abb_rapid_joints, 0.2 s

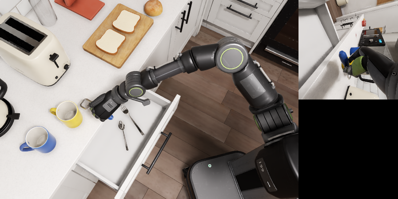R joints 148 47 2 85 -29 -13 -70, 609 -370 210, 39 -45 -81, 76 65 1, 7, tips 13 34 113, 19 63 112, 6 51 61, -12 48 55, -26 46 51. Torso joints 755. Camera 525 2 1108, -11 -38 -92, -97 25 2
MoveAbsJ [147.8,46.6,2.4,84.9,-29.1,-13.2,-69.6], vmax, fine, tool0;
g_MoveTo 6.6;
Set_thumb [13.2,34.1,113.0];
Set_index [19.1,62.8,112.3];
Set_middle [6.3,50.9,60.9];
Set_ring [-11.7,47.9,55.4];
Set_little [-25.5,45.8,50.7];
Set_torso [754.7];

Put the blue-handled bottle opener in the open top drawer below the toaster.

MoveAbsJ [144.9,53.8,11.9,84.7,-31.2,-20.1,-79.6], vmax, fine, tool0;
g_MoveTo 0.0;
Set_thumb [17.3,50.2,107.8];
Set_index [21.0,49.5,108.4];
Set_middle [6.3,50.9,60.8];
Set_ring [-11.7,47.5,55.5];
Set_little [-25.4,45.9,50.6];
